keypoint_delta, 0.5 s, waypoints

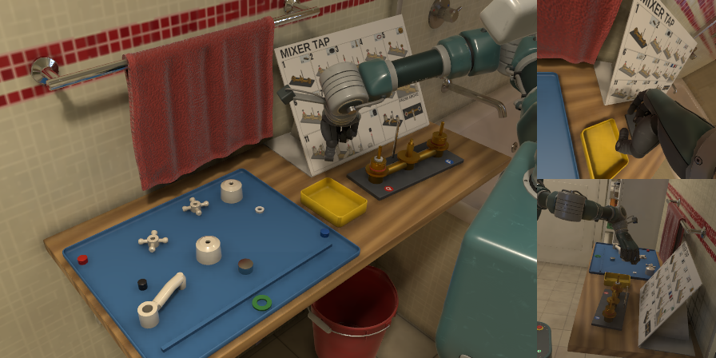R 131 585 933, 0 100 0, 14 0 99, 16, tips 17 25 106, 17 69 107, 6 43 74, -10 40 66, -22 39 59. Base. Camera 698, 0 57 82, 100 -1 0

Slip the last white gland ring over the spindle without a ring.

R382530454499501495500501504t500500500i500500500m500500500r500500499l500500500 B500500500
